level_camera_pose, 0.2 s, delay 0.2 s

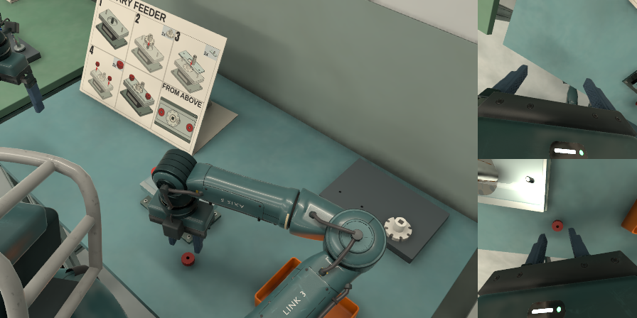R -102 799 510, 0 100 0, 94 0 -35, 43. L -493 695 813, 0 100 0, 94 0 -35, 110. Base. Camera 874, 0 74 67, 100 0 0
R475700377500600500594500465043 L377674453500600500594500465110 B500500500

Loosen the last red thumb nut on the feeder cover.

R470684388500600500582500443040
